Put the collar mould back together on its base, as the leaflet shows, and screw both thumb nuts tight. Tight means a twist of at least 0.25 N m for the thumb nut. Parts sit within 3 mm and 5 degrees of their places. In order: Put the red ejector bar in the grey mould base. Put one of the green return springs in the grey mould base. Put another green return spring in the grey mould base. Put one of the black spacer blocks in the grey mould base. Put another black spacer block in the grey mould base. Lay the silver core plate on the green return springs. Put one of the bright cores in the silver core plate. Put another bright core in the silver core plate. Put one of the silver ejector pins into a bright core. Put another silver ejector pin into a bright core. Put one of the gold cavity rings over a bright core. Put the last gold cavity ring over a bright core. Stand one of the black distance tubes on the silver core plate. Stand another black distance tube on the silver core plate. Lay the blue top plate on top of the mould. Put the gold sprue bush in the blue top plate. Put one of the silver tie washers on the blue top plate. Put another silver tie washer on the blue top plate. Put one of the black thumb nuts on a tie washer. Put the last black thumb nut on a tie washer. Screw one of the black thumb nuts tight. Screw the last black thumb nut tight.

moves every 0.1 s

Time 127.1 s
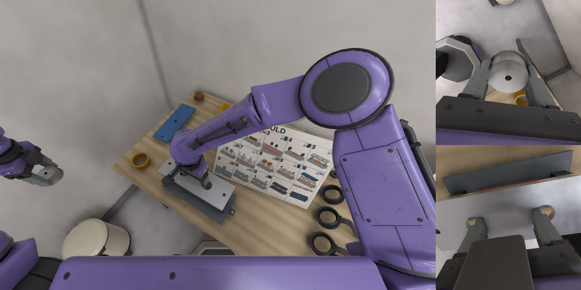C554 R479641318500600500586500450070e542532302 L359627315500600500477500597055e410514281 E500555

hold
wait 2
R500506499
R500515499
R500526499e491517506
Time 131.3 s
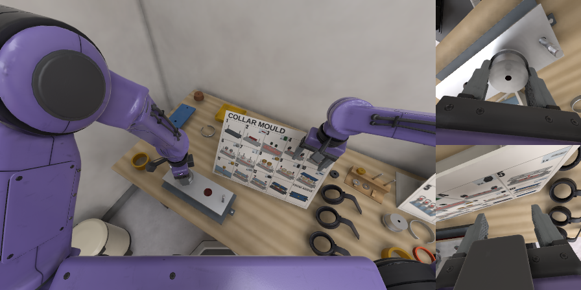C554 R576619325499600500586501450072e623534262 L468648324500600500477500597055e460517289 E500555

R537493492e532561469 Le500502501
R532495493e532586474
R529497493
R528497494
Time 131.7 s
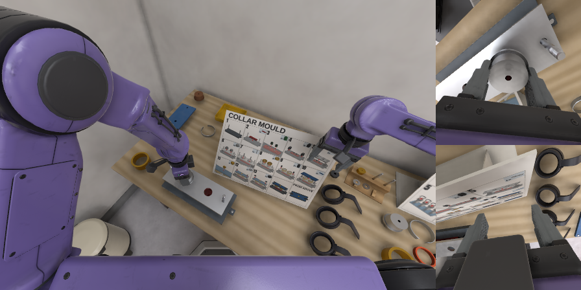C554 R587617323499600500587501450072e633557252 L468648325500600500477500597055e460517290 E500555

R526497494e503566488
R533495491e498558484
R547493486e496550474
R561493481e494540468
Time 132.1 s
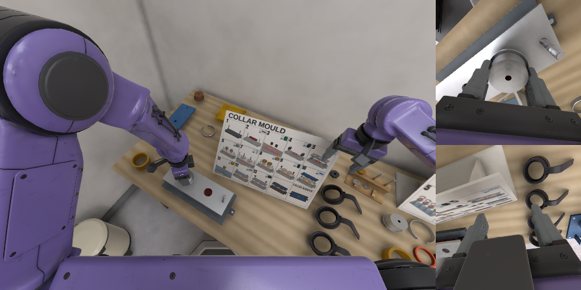C554 R598615320499600500587501450072e634579246 L468648324500600500477500597055e460517289 E500555

R569493476e494526464
R570495473e494516465
R569496472e495507465
R567498471e495502467
